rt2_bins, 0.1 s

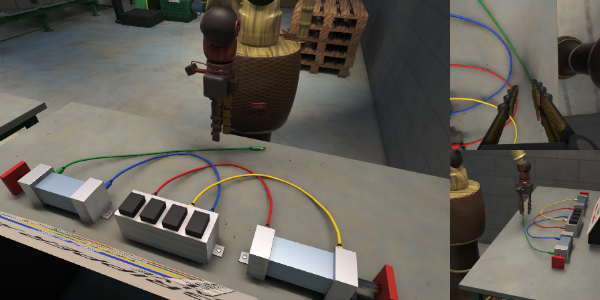R 471 -153 86, -1 -1 -100, -92 40 0, 32. Camera 1090 -160 518, -78 3 -63, 3 100 2

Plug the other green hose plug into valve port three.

0 125 146 126 127 128 146 193
